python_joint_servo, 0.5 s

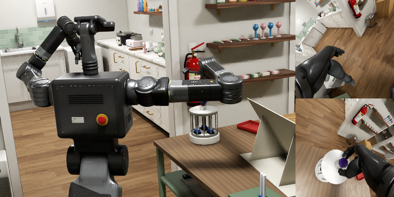R joints 121 92 -112 114 84 -63 15, 405 -421 1095, 0 0 -100, 99 17 0, 44, tips 15 17 124, 24 76 126, 6 77 125, -10 40 66, -21 39 58. L joints 95 39 -45 100 68 -115 46, 468 217 1310, 0 0 -100, -100 0 0, 96, tips 15 12 123, 21 -106 124, 4 -106 125, -13 -107 122, -28 -104 102. Torso joints 364. Base. Camera -1538 -547 1625, 95 20 -25, 19 -98 -7
right.servo_j([2.120, 1.601, -1.951, 1.997, 1.470, -1.103, 0.256])
right.gripper.move(0.044)
right.move_thumb(0.015, 0.017, 0.124)
right.move_index(0.024, 0.076, 0.126)
right.move_middle(0.006, 0.077, 0.125)
right.move_ring(-0.010, 0.040, 0.066)
right.move_little(-0.021, 0.039, 0.058)
left.servo_j([1.665, 0.685, -0.787, 1.742, 1.182, -2.011, 0.800])
left.gripper.move(0.096)
left.move_thumb(0.015, 0.012, 0.123)
left.move_index(0.021, -0.106, 0.124)
left.move_middle(0.004, -0.106, 0.125)
left.move_ring(-0.013, -0.107, 0.122)
left.move_little(-0.028, -0.104, 0.102)
torso.move(0.364)
base.move(0.000, 0.000, 0.000)

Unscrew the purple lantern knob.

right.servo_j([2.200, 1.360, -2.095, 2.131, 1.073, -1.586, 1.569])
right.move_index(0.024, 0.077, 0.125)
right.move_little(-0.021, 0.039, 0.059)
left.servo_j([1.671, 0.681, -0.786, 1.737, 1.181, -2.015, 0.797])
torso.move(0.362)
